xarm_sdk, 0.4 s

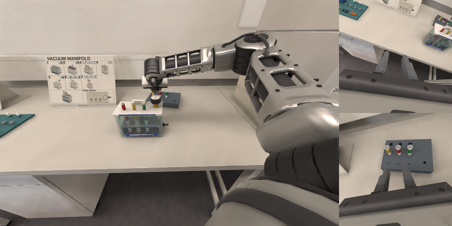R 610 -318 143, 65 -37 -67, -50 -87 0, 30. L 373 255 259, 71 -34 -62, -43 -90 0, 32. Base. Head -35 36. Camera 111 -51 392, 66 -47 -59, -58 -82 0
right.set_servo_cartesian([610.4, -317.7, 142.6, 179.8, -48.2, -29.8])
right.set_gripper_position(232)
left.set_servo_cartesian([373.3, 254.7, 259.3, -180.0, -52.0, -25.3])
left.set_gripper_position(248)
base.move(0.0, 0.0, 0.0)
head.move(-35.4, 36.2)

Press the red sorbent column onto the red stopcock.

right.set_servo_cartesian([657.3, -363.1, 88.1, 179.6, -49.3, -29.8])
left.set_servo_cartesian([373.4, 254.6, 259.1, -180.0, -51.9, -25.3])
base.move(0.1, 0.0, 0.0)
